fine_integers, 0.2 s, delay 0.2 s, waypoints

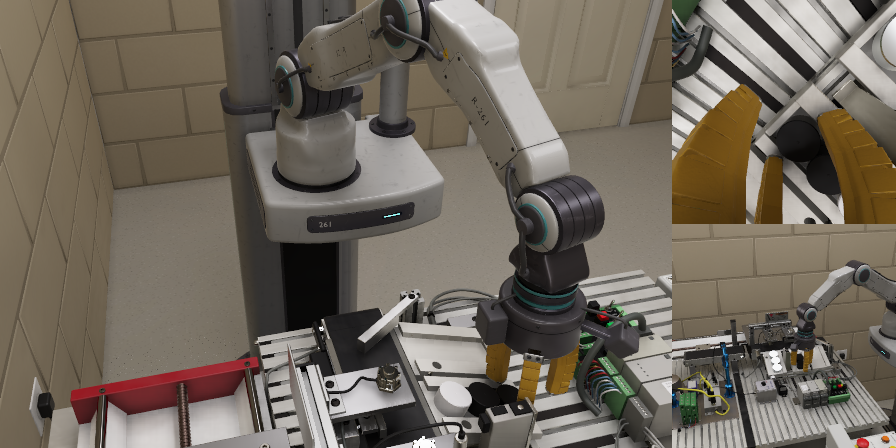R 577 132 58, 5 1 -100, 84 -53 3, 55. Camera 1014 -198 652, -80 19 -57, 24 97 0
57685,13164,5783,27395,15103,697,5475

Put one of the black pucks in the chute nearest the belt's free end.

57691,13188,5380,27407,15102,715,3716
